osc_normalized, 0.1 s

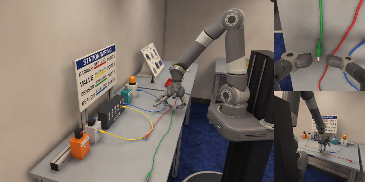R 322 -229 38, -1 -11 -99, 91 -40 4, 22, tips 0 -24 158, 30 123 159, 0 21 160, -30 124 157. Base. Camera 694 1021 699, -9 -92 -39, -100 10 1

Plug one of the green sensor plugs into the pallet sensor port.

[-0.003, -0.002, -0.056, 0.000, 0.000, 0.000, 0.71, 0.000, 0.000, 0.000, 0.000, 0.000, 0.000, 0.000, 0.000, 0.000, 0.000, 0.000, 0.000, 0.000, 0.000, 0.000]
